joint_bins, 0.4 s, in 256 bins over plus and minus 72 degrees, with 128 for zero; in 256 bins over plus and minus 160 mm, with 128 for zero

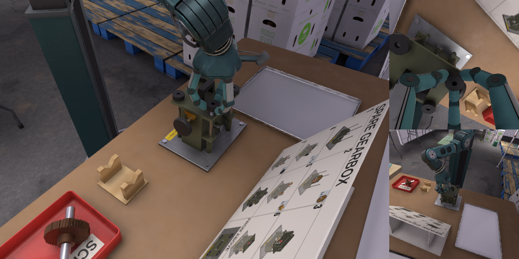R joints 75 39 50 35 -110 63, 260 -432 177, 0 0 -100, -66 -75 0, 23, tips 0 -19 150, 17 10 151, -19 11 151. Torso joints 817. Base. Camera 120 -893 571, 14 69 -70, 98 -19 1

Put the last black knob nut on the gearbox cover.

128 129 121 127 132 125 14 128 127 128 128 129 128 128 128 128 128 128 128 128
